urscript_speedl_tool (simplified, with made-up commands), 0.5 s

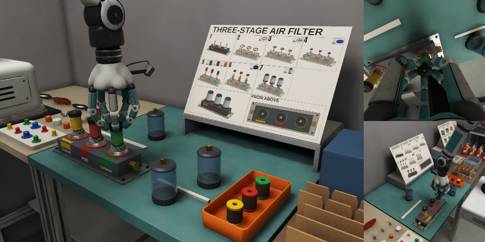R -170 262 740, 0 100 0, -41 0 -91, 32, tips 0 -23 147, 22 -7 147, 14 20 147, -15 20 148, -23 -8 146. Base. Camera 391, -1 33 94, 100 3 0

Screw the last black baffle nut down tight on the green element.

speedl(in_tool([0.000, 0.001, 0.001, 0.01, -0.01, -0.60]), a=5)
rq_move(186)
set_thumb([0.000, -0.013, 0.001])
set_index([0.012, -0.004, 0.001])
set_middle([0.009, 0.009, 0.001])
set_ring([-0.008, 0.011, -0.002])
set_little([-0.012, -0.005, 0.001])
set_base([0.000, 0.000, 0.000])
